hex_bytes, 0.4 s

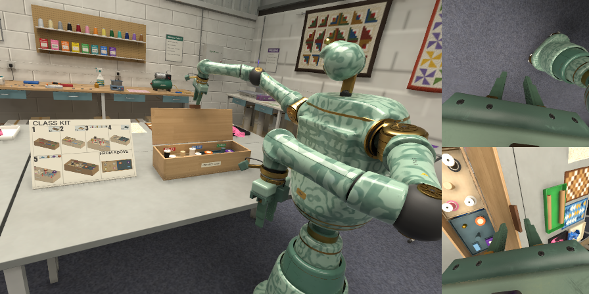R -124 200 1451, -19 93 32, -47 -37 80, 36. L 159 376 564, 0 100 0, 71 0 70, 36. Base. Camera 1368, 3 31 95, 99 -10 0

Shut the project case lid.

7FF80491C7E780A805B26800800800800800800AC4800800800
